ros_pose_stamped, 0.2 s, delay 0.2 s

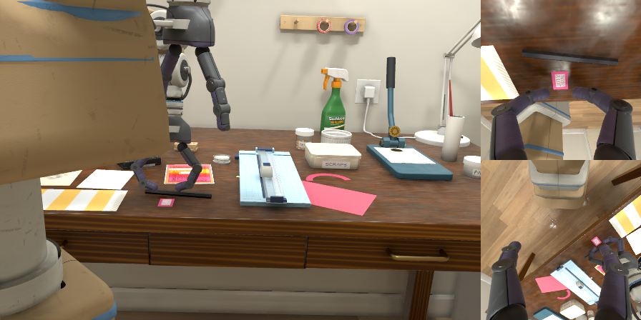R 283 21 215, 0 0 -100, 0 100 0, 126, tips 0 -74 146, 0 74 147. L 359 180 24, -14 -15 -98, 71 -70 0, 32, tips 0 25 130, 0 -24 130. Camera -125 -477 336, 69 66 -29, 70 -72 3
right_pose: {position: {x: 0.2829, y: 0.0205, z: 0.2152}, orientation: {x: 0.000, y: -1.000, z: 0.001, w: 0.001}}
right_gripper: {position: 0.1261}
right_thumb: {thumb_x: 0.0000, thumb_y: -0.0744, thumb_z: 0.1461}
right_index: {index_x: 0.0000, index_y: 0.0736, index_z: 0.1467}
left_pose: {position: {x: 0.3591, y: 0.1802, z: 0.0245}, orientation: {x: 0.918, y: 0.383, z: -0.096, w: 0.042}}
left_gripper: {position: 0.0319}
left_thumb: {thumb_x: 0.0000, thumb_y: 0.0246, thumb_z: 0.1297}
left_index: {index_x: 0.0000, index_y: -0.0239, index_z: 0.1305}

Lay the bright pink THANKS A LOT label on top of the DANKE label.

right_pose: {position: {x: 0.2831, y: 0.0201, z: 0.2151}, orientation: {x: 0.000, y: -1.000, z: 0.001, w: 0.001}}
left_pose: {position: {x: 0.3590, y: 0.1821, z: -0.0002}, orientation: {x: 0.917, y: 0.385, z: -0.096, w: 0.043}}
left_gripper: {position: 0.0320}
left_thumb: {thumb_x: 0.0000, thumb_y: 0.0250, thumb_z: 0.1297}
left_index: {index_x: 0.0000, index_y: -0.0245, index_z: 0.1304}
